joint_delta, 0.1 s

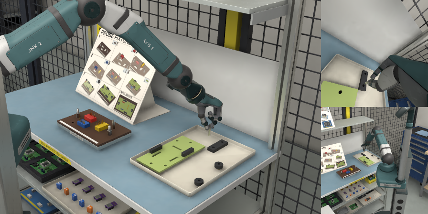R joints 65 53 83 3 0, 365 -622 945, 3 -6 -100, 42 -91 7, 0, tips 15 38 124, 16 56 124, 6 44 67. Torso joints 718. Base. Camera -906 -447 1608, 91 -1 -42, 0 -100 1

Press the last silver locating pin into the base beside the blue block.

R471445597458500500t500506498i501494498m500500497 B500500500
